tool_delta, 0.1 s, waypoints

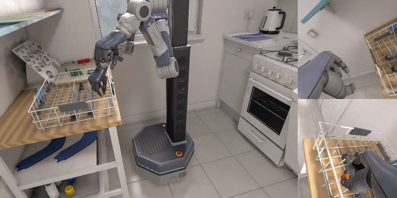R -270 435 841, 0 100 0, -51 0 -86, 1, tips 15 35 124, 16 58 125, 7 45 63, -10 43 57, -22 41 51. L -177 231 667, -17 98 -4, 86 17 49, 17, tips 15 -24 124, 15 -69 125, 6 -43 75, -10 -41 66, -21 -40 59. Base. Camera 1328, -3 50 87, 100 6 0

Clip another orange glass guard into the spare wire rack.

R498500500500500501499t502515495i502486495m500499501r500500501l500500501 L500500500500500501499t500500500i500501500m500499501r500501500l499500499 B500500500
